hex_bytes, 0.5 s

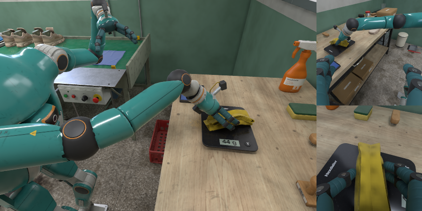R 229 414 460, 76 65 5, 15 -10 -98, 51, tips 0 -32 145, 12 35 146, -12 37 147. L -170 224 695, 40 45 -80, -91 10 -40, 126, tips 0 75 145, 12 -74 147, -12 -74 147. Camera 464, -2 61 79, 100 3 0

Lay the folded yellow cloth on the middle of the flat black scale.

9598BB5B484980885437B80069E80380094280080094A7F9800800800800800800000800800800800800800800800800
